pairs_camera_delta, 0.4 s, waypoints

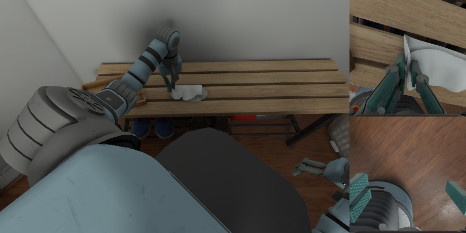R 450 216 551, 1 51 86, 72 59 -35, 120. L -17 -132 743, 2 49 87, 95 -27 13, 8. Camera 1078, -1 -50 -86

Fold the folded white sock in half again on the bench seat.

R: position x=+0 y=+0 z=+0 rotation rx=+0.1 ry=+0.0 rz=+0.0 | L: position x=+22 y=-19 z=-35 rotation rx=+3.2 ry=+4.8 rz=+0.5 grip=-4
